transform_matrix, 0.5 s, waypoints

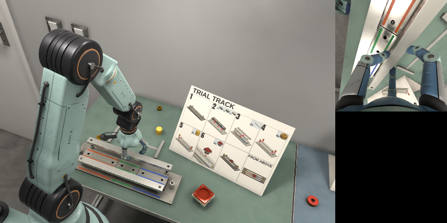R 316 -63 88, -2 0 -100, 100 0 -2, 50, tips 0 -11 147, 36 25 147, -36 26 147. Base. Camera -270 -376 1011, 67 20 -71, 34 -94 6
matrix: 0.004 1.000 -0.022 0.316 1.000 -0.004 0.002 -0.063 0.002 -0.022 -1.000 0.088; gripper: 0.050; thumb: 0.000 -0.011 0.147; index: 0.036 0.025 0.147; middle: -0.036 0.026 0.147
base: 0.000 0.000 0.000

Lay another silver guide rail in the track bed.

matrix: 0.003 1.000 -0.022 0.316 1.000 -0.003 0.002 -0.060 0.002 -0.022 -1.000 0.088; gripper: 0.036; thumb: 0.000 0.001 0.141; index: 0.035 0.018 0.147; middle: -0.036 0.019 0.147
